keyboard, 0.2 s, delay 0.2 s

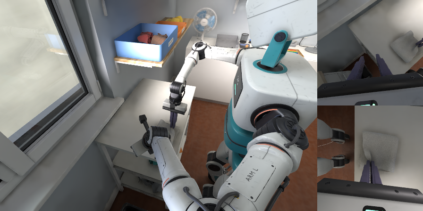R 68 724 632, -5 99 -13, -91 0 42, 4. L -100 628 419, -34 85 41, 78 1 63, 44. Base. Camera 1545, -2 66 75, 100 2 0

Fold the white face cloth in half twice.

R> d3 r1 w1 k1 x4
